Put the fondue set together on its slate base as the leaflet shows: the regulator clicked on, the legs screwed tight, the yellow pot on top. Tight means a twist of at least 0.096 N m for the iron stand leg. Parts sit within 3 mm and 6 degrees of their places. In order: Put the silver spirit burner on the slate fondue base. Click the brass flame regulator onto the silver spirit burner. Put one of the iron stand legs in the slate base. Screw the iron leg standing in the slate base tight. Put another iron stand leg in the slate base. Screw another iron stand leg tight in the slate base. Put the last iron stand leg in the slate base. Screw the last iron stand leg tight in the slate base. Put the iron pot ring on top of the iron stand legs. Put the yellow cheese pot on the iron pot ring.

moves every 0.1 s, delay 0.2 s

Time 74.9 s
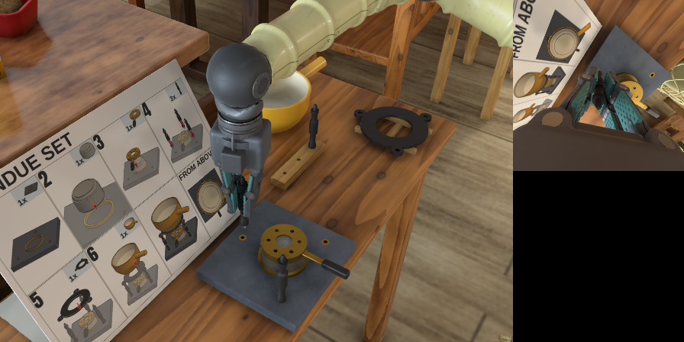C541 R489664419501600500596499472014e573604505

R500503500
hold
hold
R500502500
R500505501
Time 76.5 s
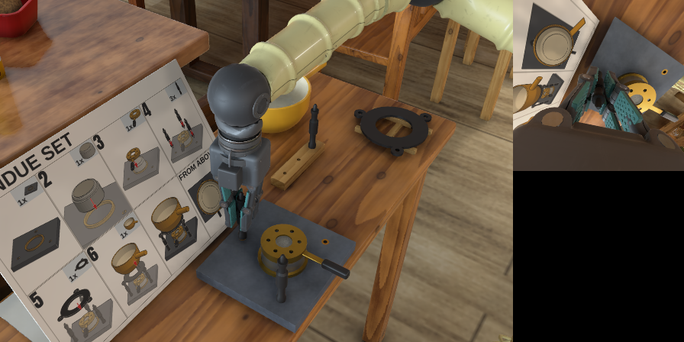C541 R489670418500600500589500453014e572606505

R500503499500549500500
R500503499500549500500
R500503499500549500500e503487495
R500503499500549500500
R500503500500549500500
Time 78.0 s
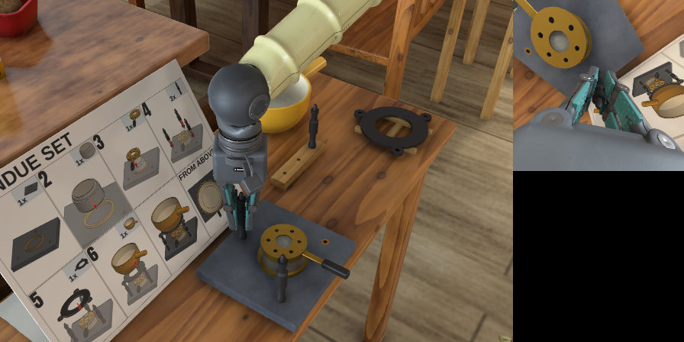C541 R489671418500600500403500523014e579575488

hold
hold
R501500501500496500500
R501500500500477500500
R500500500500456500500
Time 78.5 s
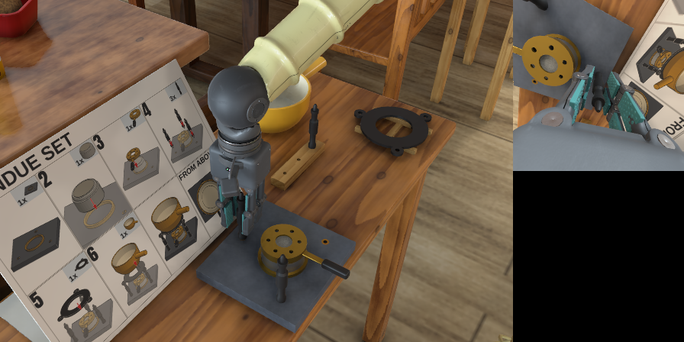C541 R489671418500600500410500544026e580572485

R500500500500447500500
R500500500500446500500
R500500500500446500500
R500501500500446500500
R500501500500447500500
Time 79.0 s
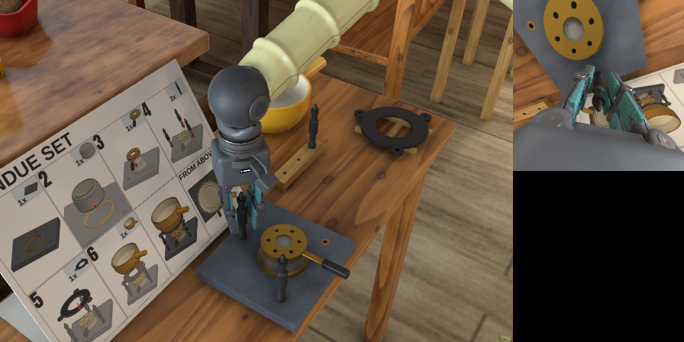C541 R489671417500600500412500453026e577584495

R500500499500448500500
R500500499500448500500
R500500500500448500500
R500500500500448500500
R500500500500448500500
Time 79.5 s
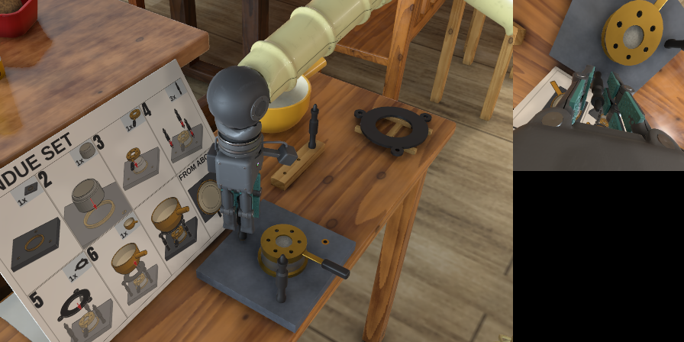C541 R489671418500600500483500401026e574594500

R500500500500449500500
R500501500500449500500
R500500500500448500500
R500500500500448500500
R500500500500448500500
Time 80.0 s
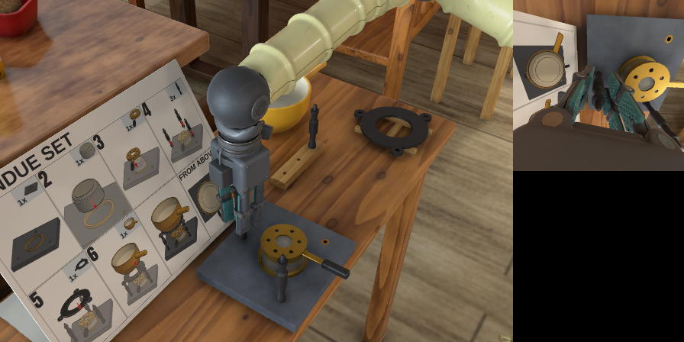C541 R489671418500600500580500440026e572605504

R501501499500448500500
R500500499500449500500e497517504
R500500500500449500500
R500500500500448500500
R501500499500449500500
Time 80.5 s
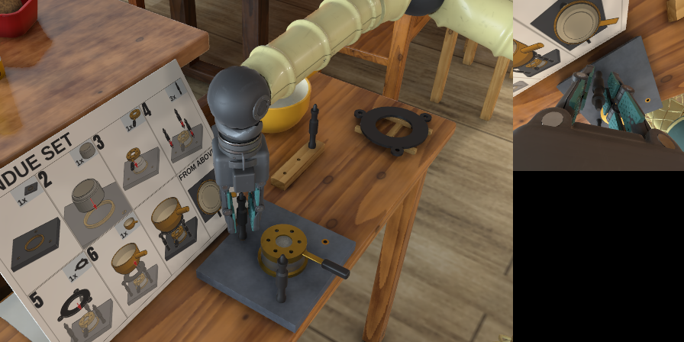C541 R489671418500600500597500524026e571612506

R500500499500451500500
R500500500500451500500
R500500500500450500500
R500500500500450500500
R500500500500451500500
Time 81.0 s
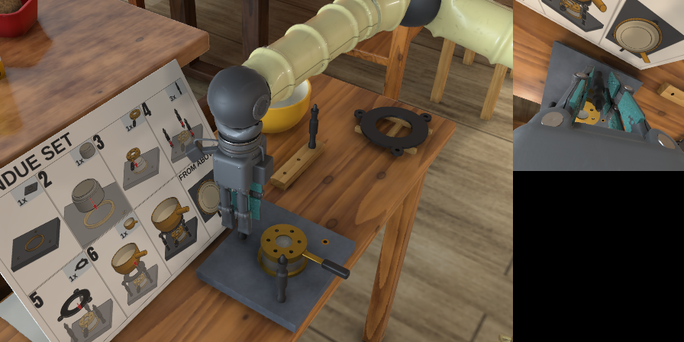C541 R489671418500600500526500597026e570619507

R500500500500451500500e498512501
R500500499500451500500
R500500499500462500500
R501500500500482501500
R501500500
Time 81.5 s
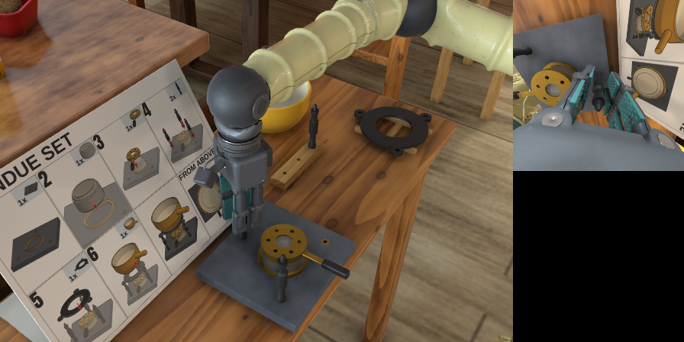C541 R489671418501600500446501584026e569623507

R500500500500500500500
R500500499501500500474
hold
R500500500500500500500
hold
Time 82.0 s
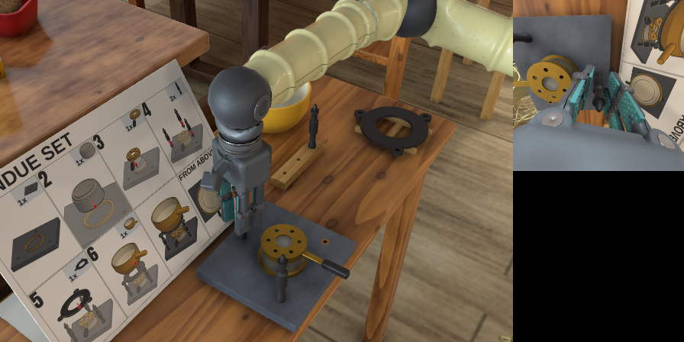C541 R489671418500600501439499579014e569624508

hold
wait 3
R500500500500521500500
R500500500500542500500
R500500500500549500500
R500500500500550500500e501493499
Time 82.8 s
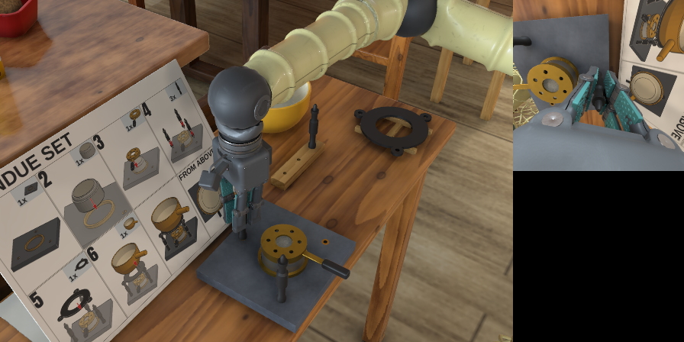C541 R489671418500600500450500586014e569623508

R500500500500550500500
R500500500500549500500
R500500500500549500500
R500500500500549500500
R500500500500550500500e502491499
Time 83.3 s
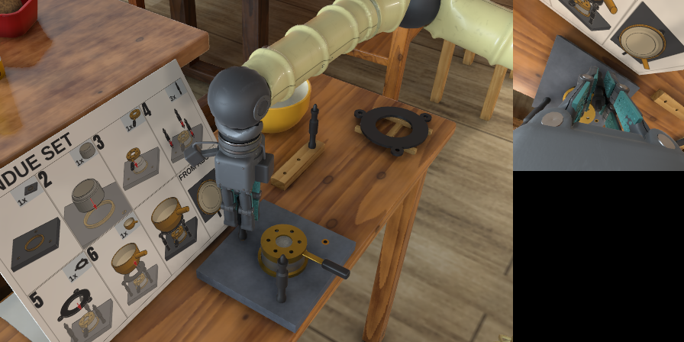C541 R489671418500600500541500591014e570618507

R500500500500551500500
R500500500500551500500
R500500499500552500500
R500500499500552500500
R500500500500552500500e502490498
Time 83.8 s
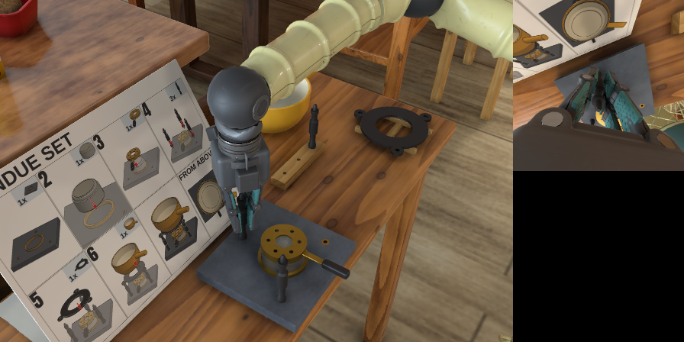C541 R489671418500600500598500518013e571612506

R500500500500552500500
R500500500500552500500
R500500499500552500500
R500500499500551500500
R500500499500551500500
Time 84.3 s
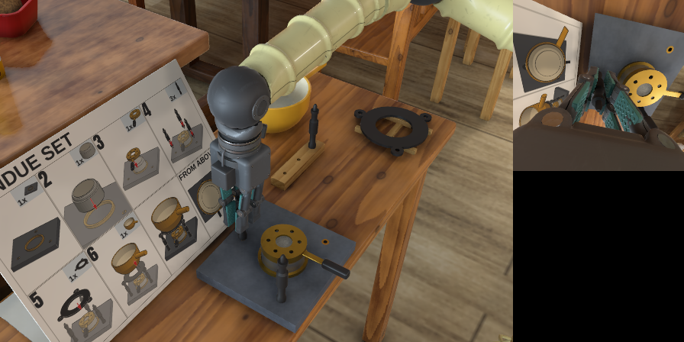C541 R489672418500600500561500421013e572603504

R500500499500552500500
R500500499500552500500
R500500499500552500500
R500500499500552500500
R500500499500552500500
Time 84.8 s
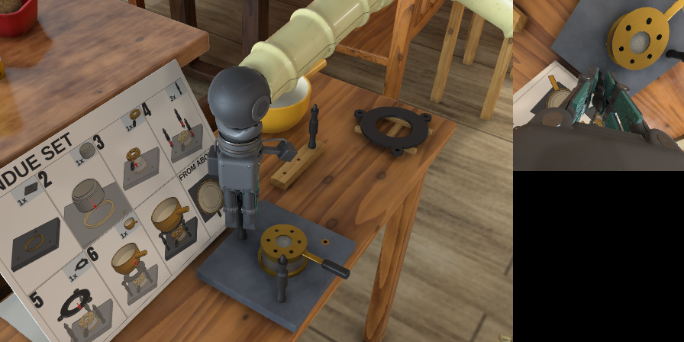C541 R489672418500600500477500403013e574595501

R500500499500553499500
R500501499500554499500
R500501499501555500500
R500501499501555500500
R500501499500554499500e505480483
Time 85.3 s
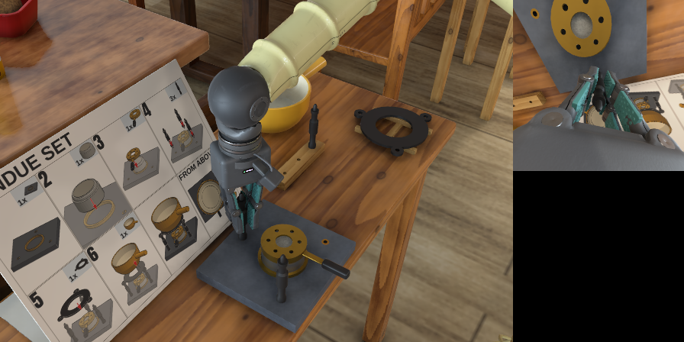C541 R489672418500600499405500469013e577583494

R500501499500541500515
R500500499500520500512
R500500500
hold
R500500501500487500500
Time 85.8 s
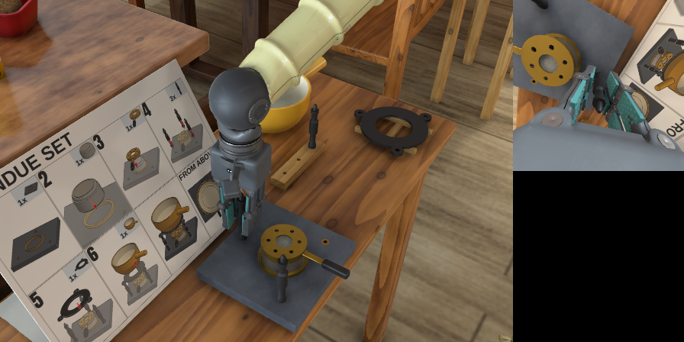C541 R489672417500600500412500547026e579574487

R500499499501465500500
R500500500501451500500
R500500501500447500500
R501500500500446500500
R500500499500446500500
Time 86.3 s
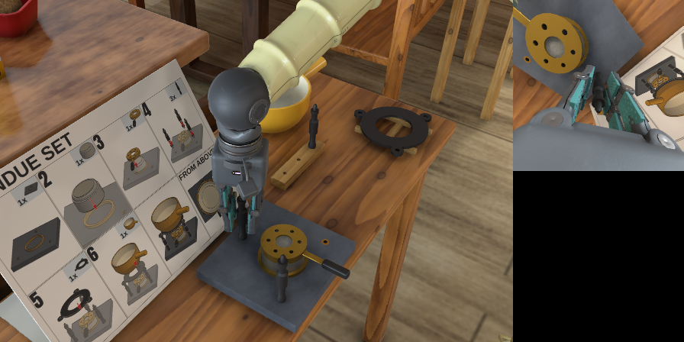C541 R489672417500600500400500504026e578579491

R500501500500447500500
R500501500500447500500
R500500500500448500500
R500500500500449500500
R500500500500449500500
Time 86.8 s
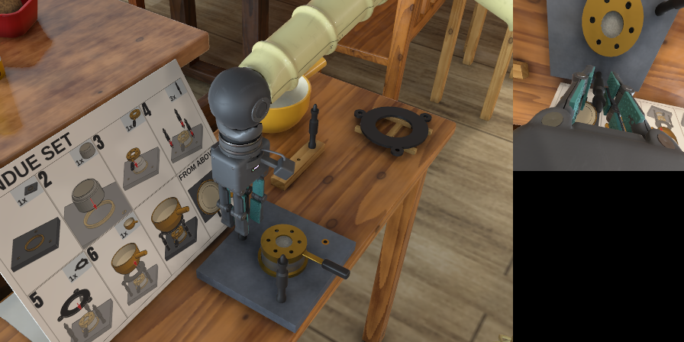C541 R489672418500600500445500416026e575591499

R500500500500449500500
R500500499500449500500
R500500499500449500500
R500500500500448500500
R500501500501448500500e496518504
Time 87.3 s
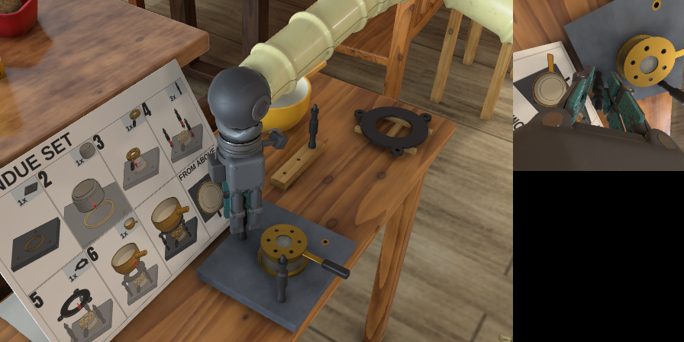C541 R489672418500600500539500408026e573601503

R500500500501449500500
R500500499500449500500
R500500500500449500500
R501501500500449500500
R500500499500449500500
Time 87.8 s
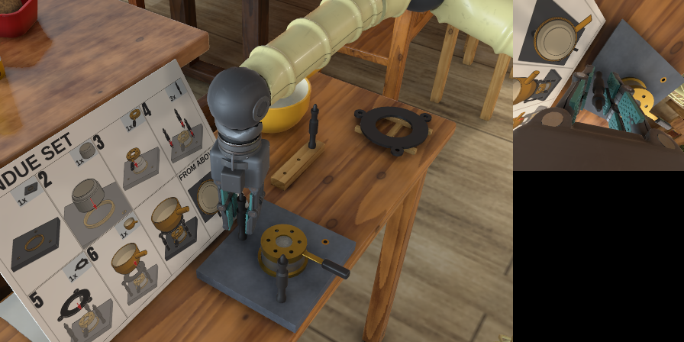C541 R489672418500600500598500482026e571610506

R500500499500449500500
R500500500500448500500
R500499500500448500500e497513501
R501500500500449500500
R500501499500449500500
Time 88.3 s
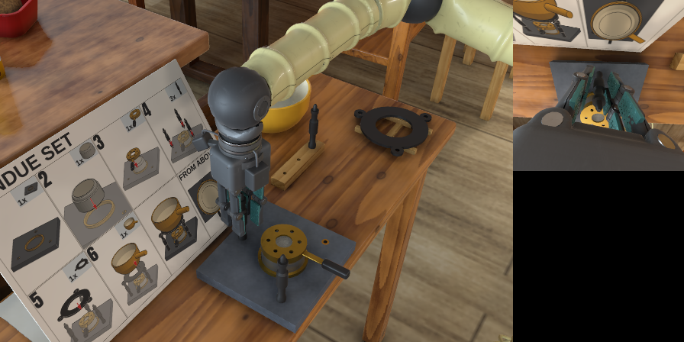C541 R489672418500600500569500572026e570616507

R500500500501449500500
R500500500501449500500
R500500499500448500500
R500500500500458500500e498510500
R500500500500479500500
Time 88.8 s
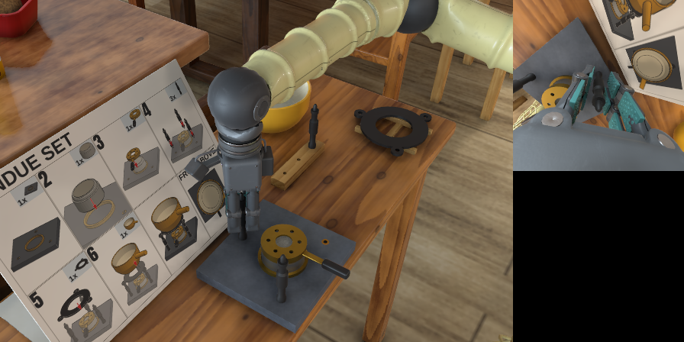C541 R489672418500600500469500595026e569623507

hold
hold
R500500500500501500474
R500500500
hold
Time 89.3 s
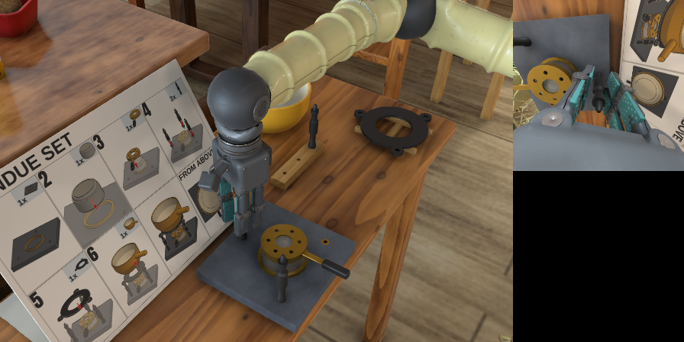C541 R489672417500600500443500582026e568625507

hold
hold
hold
hold
hold
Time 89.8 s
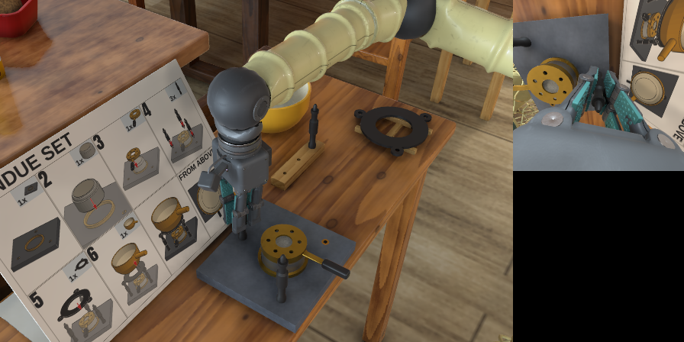C541 R489672418500600500443500582014e568625508

R501499499
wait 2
R501499499500521500500
R501499499500542500500
R501499499500549500500
R500499499500549500500
R500499499500550500500e501493499
R501499499500550500500
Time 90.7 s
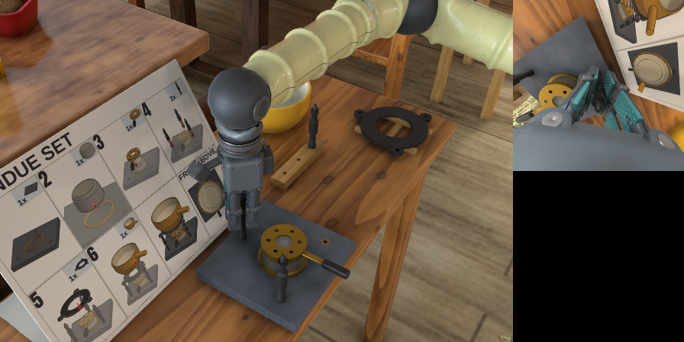C541 R489672418500600500490500599014e569622508

R501499499500550500500
R501499499500551500500
R500499499500552500500
R501499499500552500500
R501499499500552500500e502491499
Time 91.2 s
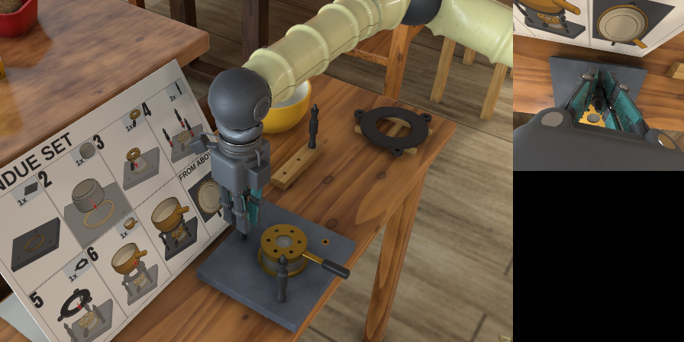C541 R489672418500600500576500565014e570616507

R500499499500552500500
R501499499500552500500
R501499499500552500500
R501499499500552500500
R501499499500551500500
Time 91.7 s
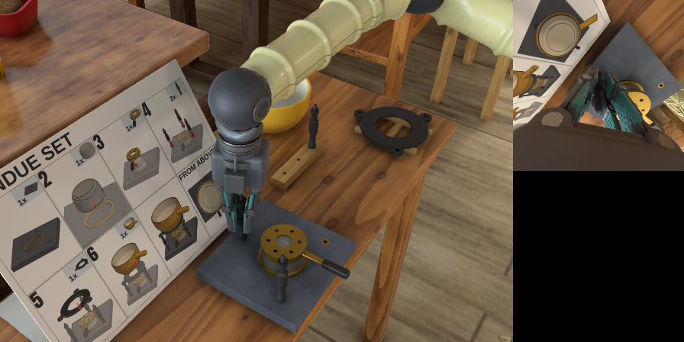C541 R489672418500600500593500462014e571608505

R501499499500551500500
R501499499500552500500
R500499499500552500500
R500499499500552500500
R500499499500552500500
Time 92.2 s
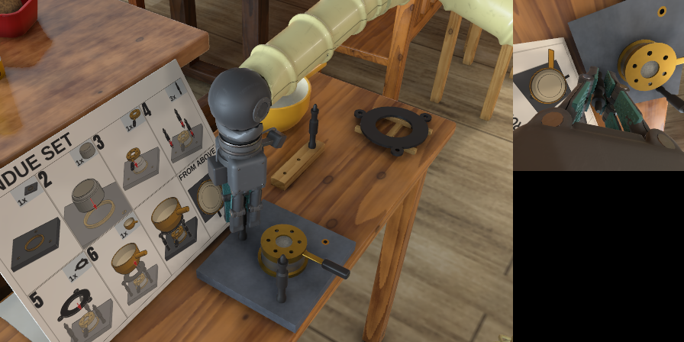C541 R489672418500600500529500404014e573601503

R500499499500552500500
R500499499500552500500e504484492
R500499499500552500500
R500499499500551500500
R500500499500552500500
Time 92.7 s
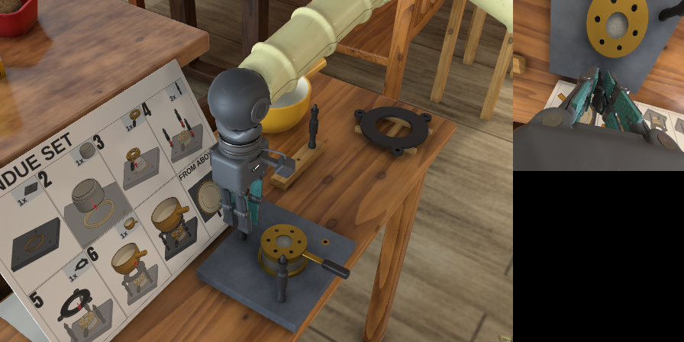C541 R489672418500600500435500424014e575591499

R500500499500553500500
R500500499500554500500
R500500499500555500500
R500500499501542500515
R500500499501520500512
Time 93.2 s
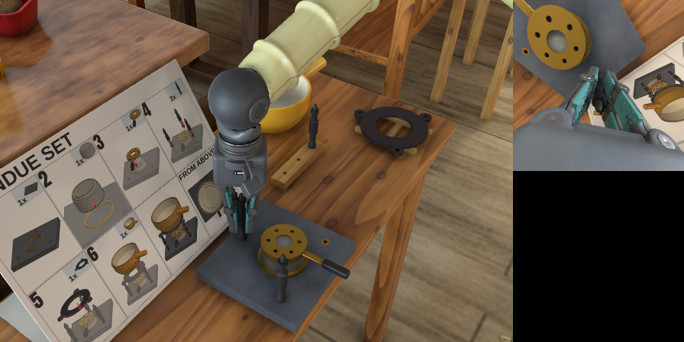C541 R489672418500600500401500515014e578580491

hold
hold
R501499500500487500500
R501499500500465500500
R500500501500450499500
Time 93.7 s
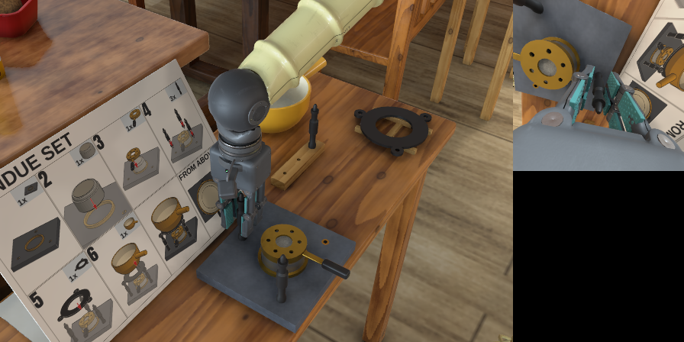C541 R489672417500600500413500549026e579575487

R499501501500446499500
R500500500500446500500
R500500499500447500500
R500500500500448500500
R500500500500448500500
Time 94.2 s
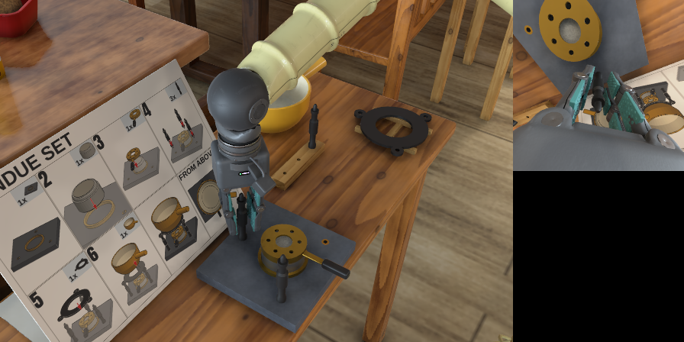C541 R489672417500600500405500467026e576585495

R500500500500448500500
R500501499500449500500
R500501499500449500500
R500500500500448500500
R500500500500448500500
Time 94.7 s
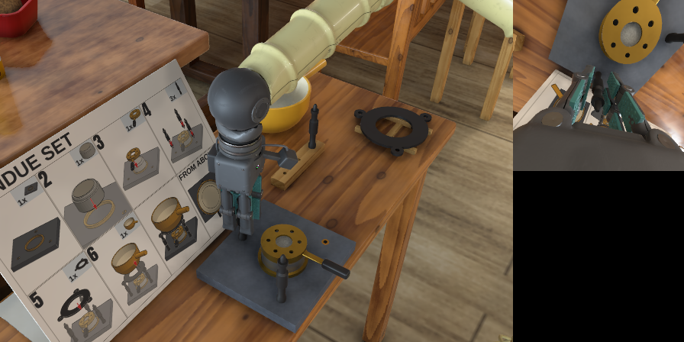C541 R489672417500600500486500401026e573598502

R500500500500448500500
R500500500500448500500
R501500500500449500500
R500500499500449500500e496518504
R500500499500448500500
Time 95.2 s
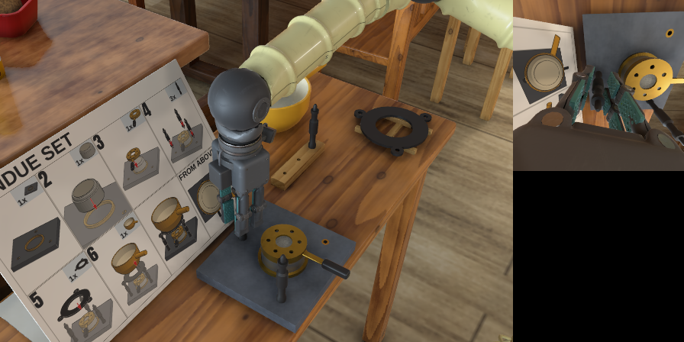C541 R489672418500600500569500427026e572605504

R500500500500448500500
R501500500500448500500
R500500500501448500500
R500501500501449500500
R500500499500450500500
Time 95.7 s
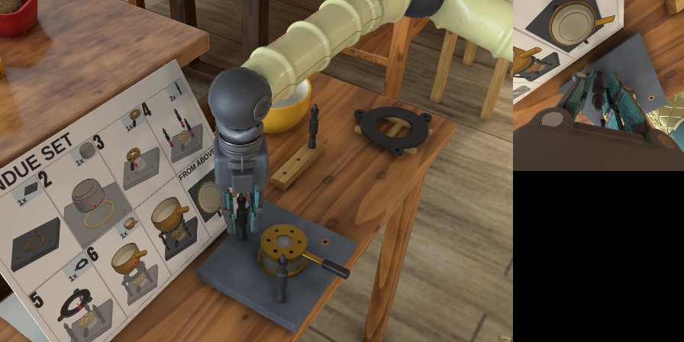C541 R489672418500600499598500518026e571614507

R500500499500451500500
R500500500500451500500e497513501
R500500500500450500500
R500500500500450500500
R501500499500451500500
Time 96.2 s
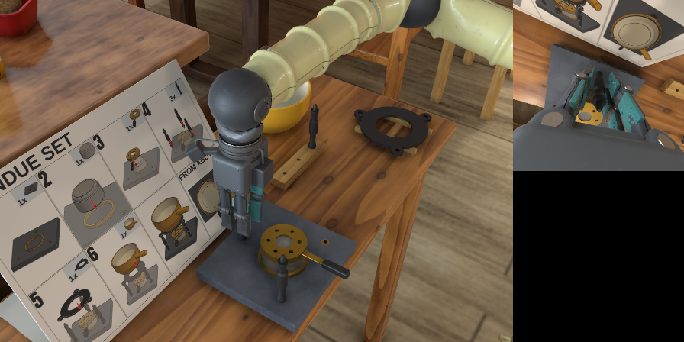C541 R489672418500600500542500591026e569620507

R500500499501451500500
R500500500501453500500
R500500500500470500500
R500500500500489500500
hold
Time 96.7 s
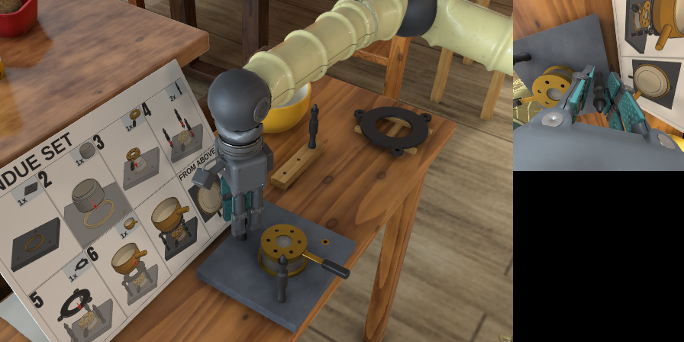C541 R489672417500600500447500585026e569624507

R500500500500500500474
hold
R501500500
hold
hold
